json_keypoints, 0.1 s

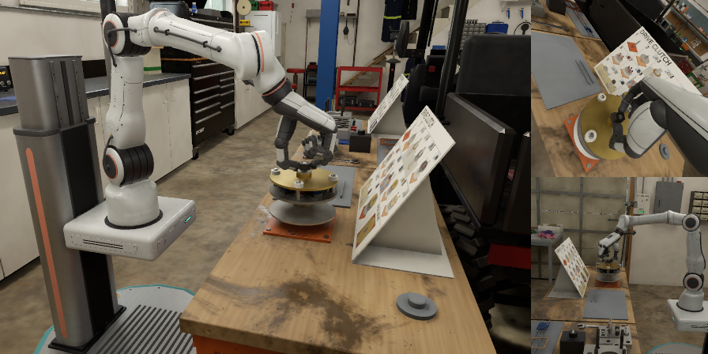R 596 -101 134, 0 0 -100, 85 53 0, 14, tips 23 41 154, 27 91 157, 9 62 99, -14 58 89, -30 58 80. Base. Camera 718 -954 419, -23 91 -33, 97 25 1
{"arm": {"points": [595.4, -101.5, 253.6, 581.1, -110.2, 133.5, 610.0, -92.3, 133.6], "thumb": [22.9, 41.2, 154.5], "index": [26.5, 90.5, 156.7], "middle": [9.2, 62.4, 99.5], "ring": [-13.8, 58.0, 89.2], "little": [-30.1, 57.8, 80.0]}, "base": [0.0, 0.0, 0.000]}

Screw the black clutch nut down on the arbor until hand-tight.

{"arm": {"points": [595.6, -101.4, 253.5, 583.6, -108.6, 133.5, 607.9, -93.6, 133.5], "thumb": [8.0, 46.2, 154.5], "index": [40.5, 85.5, 156.7], "middle": [9.3, 62.4, 98.8], "ring": [-13.8, 58.0, 88.5], "little": [-29.8, 57.9, 80.1]}}
